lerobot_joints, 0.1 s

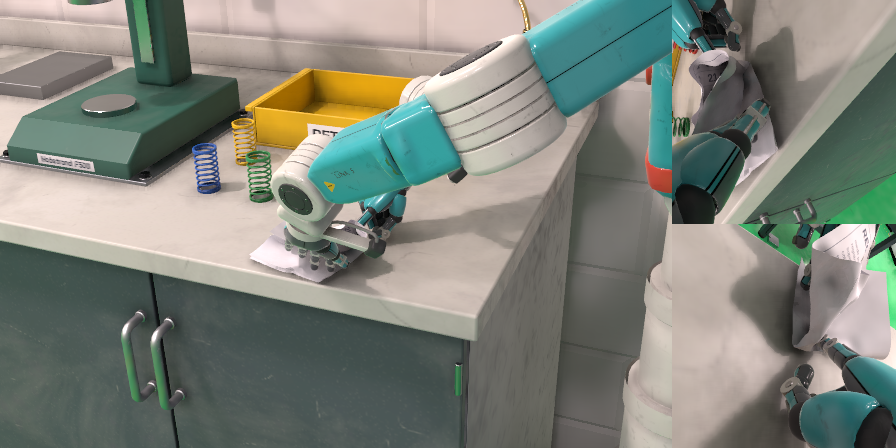R joints 42 2 -62 71 29 -60 10, 344 72 845, -9 -9 -99, 69 72 -12, 0, tips 20 55 58, 18 98 60, 3 27 42, -7 24 39, -14 25 36. L joints 64 56 -91 75 102 -38 -74, 372 235 860, 20 24 -95, -25 95 19, 15, tips 36 -69 49, 22 -91 68, 4 -96 73, -12 -96 64, -26 -82 55. Torso joints 427. Camera 6 912 1324, 39 -80 -45, -91 -42 -4
{"right_j1.pos": 41.7, "right_j2.pos": 2.2, "right_j3.pos": -61.7, "right_j4.pos": 70.8, "right_j5.pos": 29.4, "right_j6.pos": -60.1, "right_j7.pos": 10.0, "right_grip.pos": 0, "right_thumb_x.pos": 19.9, "right_thumb_y.pos": 55.0, "right_thumb_z.pos": 57.7, "right_index_x.pos": 17.9, "right_index_y.pos": 97.5, "right_index_z.pos": 60.4, "right_middle_x.pos": 3.3, "right_middle_y.pos": 26.5, "right_middle_z.pos": 42.1, "right_ring_x.pos": -6.8, "right_ring_y.pos": 24.5, "right_ring_z.pos": 38.6, "right_little_x.pos": -14.3, "right_little_y.pos": 24.8, "right_little_z.pos": 36.1, "left_j1.pos": 64.2, "left_j2.pos": 56.2, "left_j3.pos": -90.9, "left_j4.pos": 75.2, "left_j5.pos": 102.4, "left_j6.pos": -37.9, "left_j7.pos": -74.4, "left_grip.pos": 23, "left_thumb_x.pos": 36.5, "left_thumb_y.pos": -68.5, "left_thumb_z.pos": 49.3, "left_index_x.pos": 22.5, "left_index_y.pos": -90.9, "left_index_z.pos": 67.7, "left_middle_x.pos": 4.1, "left_middle_y.pos": -95.8, "left_middle_z.pos": 73.0, "left_ring_x.pos": -12.2, "left_ring_y.pos": -96.2, "left_ring_z.pos": 63.9, "left_little_x.pos": -26.4, "left_little_y.pos": -81.9, "left_little_z.pos": 55.5, "t1.pos": 427.4}

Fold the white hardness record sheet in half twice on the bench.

{"right_j1.pos": 41.7, "right_j2.pos": 2.1, "right_j3.pos": -61.9, "right_j4.pos": 70.4, "right_j5.pos": 29.4, "right_j6.pos": -60.6, "right_j7.pos": 10.0, "right_grip.pos": 0, "right_thumb_x.pos": 19.9, "right_thumb_y.pos": 54.9, "right_thumb_z.pos": 57.8, "right_index_x.pos": 17.2, "right_index_y.pos": 92.2, "right_index_z.pos": 66.9, "right_middle_x.pos": 3.3, "right_middle_y.pos": 26.8, "right_middle_z.pos": 41.7, "right_ring_x.pos": -6.1, "right_ring_y.pos": 24.2, "right_ring_z.pos": 39.2, "right_little_x.pos": -13.6, "right_little_y.pos": 24.0, "right_little_z.pos": 36.4, "left_j1.pos": 64.3, "left_j2.pos": 56.9, "left_j3.pos": -87.6, "left_j4.pos": 69.4, "left_j5.pos": 107.1, "left_j6.pos": -42.8, "left_j7.pos": -82.4, "left_grip.pos": 23, "left_thumb_x.pos": 36.8, "left_thumb_y.pos": -68.4, "left_thumb_z.pos": 48.8, "left_index_x.pos": 18.5, "left_index_y.pos": -93.9, "left_index_z.pos": 64.7, "left_middle_x.pos": 3.1, "left_middle_y.pos": -93.8, "left_middle_z.pos": 75.0, "left_ring_x.pos": -12.2, "left_ring_y.pos": -95.2, "left_ring_z.pos": 63.9, "left_little_x.pos": -26.7, "left_little_y.pos": -81.7, "left_little_z.pos": 56.0, "t1.pos": 427.4}
